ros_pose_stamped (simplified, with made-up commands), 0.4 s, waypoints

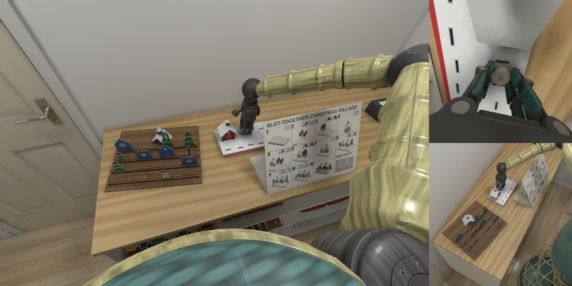R 713 -461 40, 0 0 -100, 95 -30 0, 33. Base. Head -24 49. Camera 122 -33 741, 61 -26 -75, -40 -92 0
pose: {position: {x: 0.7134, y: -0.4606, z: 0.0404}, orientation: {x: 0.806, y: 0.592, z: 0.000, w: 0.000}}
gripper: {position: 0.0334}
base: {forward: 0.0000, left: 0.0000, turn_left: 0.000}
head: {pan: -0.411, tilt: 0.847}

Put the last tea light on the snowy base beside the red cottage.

pose: {position: {x: 0.7127, y: -0.4607, z: 0.0395}, orientation: {x: 0.806, y: 0.592, z: 0.001, w: 0.002}}
gripper: {position: 0.0476}
